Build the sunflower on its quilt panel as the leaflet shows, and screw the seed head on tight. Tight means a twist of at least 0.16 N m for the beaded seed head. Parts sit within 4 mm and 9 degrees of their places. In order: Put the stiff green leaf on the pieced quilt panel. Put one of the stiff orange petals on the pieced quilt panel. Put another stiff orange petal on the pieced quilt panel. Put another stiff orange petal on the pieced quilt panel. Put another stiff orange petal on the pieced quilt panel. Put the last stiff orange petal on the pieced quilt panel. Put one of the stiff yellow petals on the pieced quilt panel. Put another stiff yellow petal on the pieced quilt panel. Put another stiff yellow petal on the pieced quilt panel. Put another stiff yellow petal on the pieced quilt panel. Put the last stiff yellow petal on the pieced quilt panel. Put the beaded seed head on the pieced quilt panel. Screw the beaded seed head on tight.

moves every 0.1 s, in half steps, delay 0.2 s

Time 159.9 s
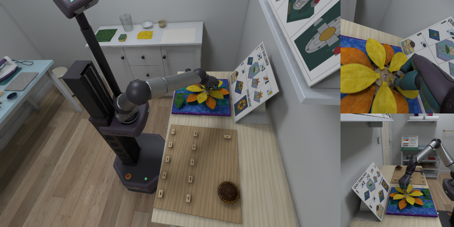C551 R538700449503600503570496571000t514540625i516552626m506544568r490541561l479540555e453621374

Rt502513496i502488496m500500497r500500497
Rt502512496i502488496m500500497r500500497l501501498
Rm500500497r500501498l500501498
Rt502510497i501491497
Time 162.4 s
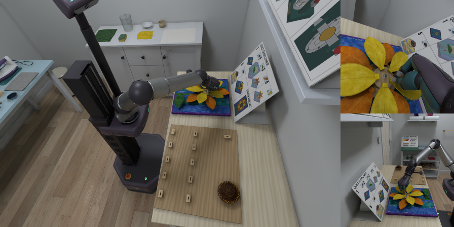C551 R539703450503600504570495571000t508547622i518544623m506544569r490541561l479540555e456622374

R498500497t507497502i499506502m500500499r500500499l500500499
R496492498m500500502r500500502l501500502
R498474497m500500504r500499504l501499503
R497450499m500500504l500499503
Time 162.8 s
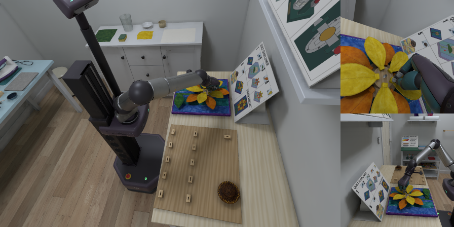C551 R539703450503600504570495571000t508546623i518544623m506544568r490541561l478540555e456622374

R499430489500502500500r500500502
R496426472500508500500m500500502l500500501
R497438437500518500500r500500501
R497456398498528501500l501500501e435476482
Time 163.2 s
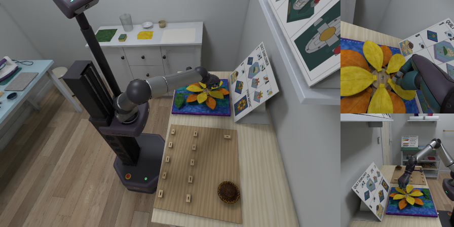C551 R539696450503600503571496571000t508546623i518546624m506544573r490540565l478539559e453620374

R497476366498538501500t507492502i498510502e426476480
R498492347498546501500t506478503i497524504e424478483
R499498337498548501500t506469502i497536502e428478490
R502500333499550503500t506467500i498535500e438482496
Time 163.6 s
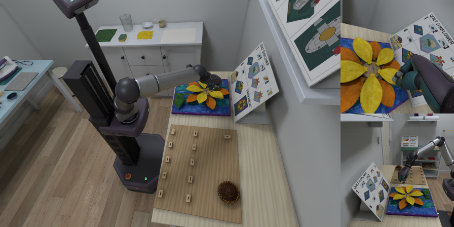C551 R539688435503600503580496560000t508546623i518547624m506544574r490540566l479539559e443616372

R503496331499550503500i500521497e446484498
R500496330498550501500i500509498e454486501
R498494331498550501500
R495498330498550501500
